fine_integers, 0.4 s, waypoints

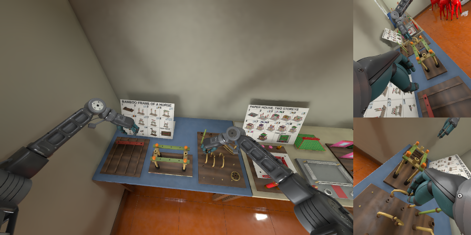R 568 -156 156, 0 0 -100, 0 100 0, 7, tips 15 35 124, 24 57 125, 6 56 125, -10 41 61. L 579 306 282, 0 0 -100, -10 100 0, 36, tips 15 -21 125, 24 -72 125, 6 -72 125, -10 -40 66. Base. Camera 237 7 855, 64 6 -76, 9 -100 0
56753,-15566,15623,1,-31374,22,687,1485,3471,12416,2403,5707,12525,624,5608,12532,-989,4054,6089,57915,30645,28196,1497,-31366,-72,3620,1490,-2122,12468,2397,-7246,12531,619,-7238,12526,-964,-3989,6584,0,0,0

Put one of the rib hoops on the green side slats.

56487,-13235,25601,-15,-31378,50,0,1585,4070,12316,2337,5526,12466,612,5433,12447,-991,4173,5870,57904,30653,28212,1498,-31365,-80,3611,1504,-2116,12466,2396,-7251,12529,617,-7205,12522,-966,-4002,6528,0,-5,1
